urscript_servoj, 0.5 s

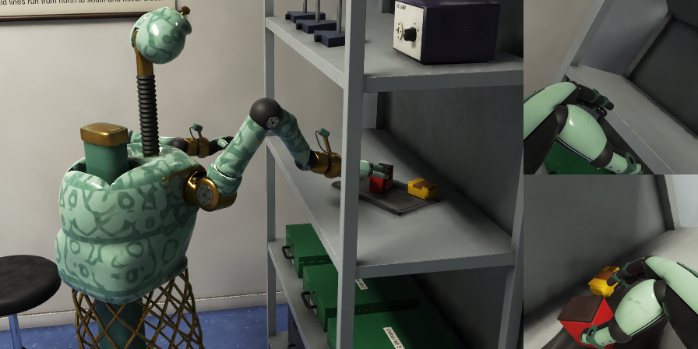R joints 171 27 -20 126 28 47 40, 443 -410 75, 93 -3 -37, -4 -100 -1, 60, tips 13 3 105, 18 76 105, 3 76 105. L joints 91 54 81 113 1 23 -6, 498 52 36, 29 -94 -18, -96 -29 0, 69, tips 12 2 105, 17 -80 106, 3 -80 105. Torso joints 566. Camera -1054 -1148 665, 76 55 -34, 59 -81 -1
servoj([2.9832, 0.4680, -0.3517, 2.1910, 0.4937, 0.8127, 0.6994]) # right
rq_move(64) # right
set_thumb([0.013, 0.003, 0.105]) # right
set_index([0.018, 0.076, 0.105]) # right
set_middle([0.003, 0.076, 0.105]) # right
servoj([1.5935, 0.9468, 1.4188, 1.9672, 0.0127, 0.3987, -0.1044]) # left
rq_move(37) # left
set_thumb([0.012, 0.002, 0.105]) # left
set_index([0.017, -0.080, 0.106]) # left
set_middle([0.003, -0.080, 0.105]) # left
set_torso([0.566])

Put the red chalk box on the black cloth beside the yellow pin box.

servoj([2.9941, 0.1442, -0.8749, 2.1872, -0.4355, 0.4694, 1.6029]) # right
rq_move(60) # right
set_thumb([0.013, 0.002, 0.105]) # right
set_index([0.018, 0.075, 0.105]) # right
set_middle([0.004, 0.077, 0.105]) # right
servoj([1.5972, 0.9444, 1.4167, 1.9677, 0.0163, 0.4008, -0.1057]) # left
rq_move(35) # left
set_index([0.017, -0.081, 0.106]) # left
